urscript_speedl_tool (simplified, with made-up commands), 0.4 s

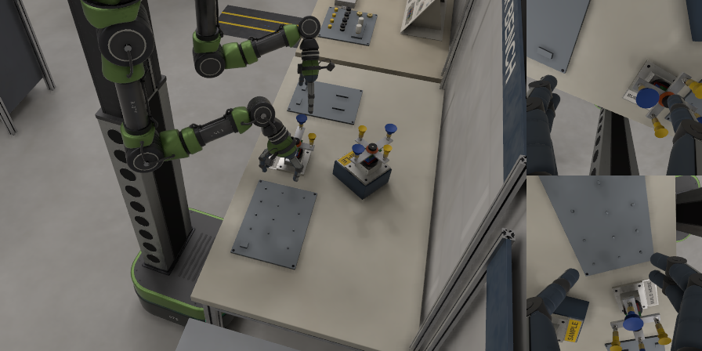R 63 1198 1032, 0 100 1, -89 0 45, 85, tips 0 -52 145, 12 50 146, -12 50 147. L 163 1176 1368, -1 100 -1, 10 -1 -99, 126, tips 0 75 145, 12 -74 147, -12 -74 147. Base. Camera 1374, 1 76 65, 100 -1 0

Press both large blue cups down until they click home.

right: speedl(in_tool([-0.001, 0.000, 0.000, 0.00, 0.00, 0.00]), a=5)
right: rq_move(83)
right: set_thumb([0.000, 0.000, 0.000])
right: set_index([0.000, 0.000, 0.000])
right: set_middle([0.000, 0.000, 0.000])
left: speedl(in_tool([0.031, -0.067, 0.028, -0.01, 0.02, -0.19]), a=5)
left: rq_move(1)
left: set_thumb([0.000, 0.000, 0.000])
left: set_index([0.000, 0.000, 0.000])
left: set_middle([0.000, 0.000, 0.000])
set_base([0.000, 0.000, 0.000])
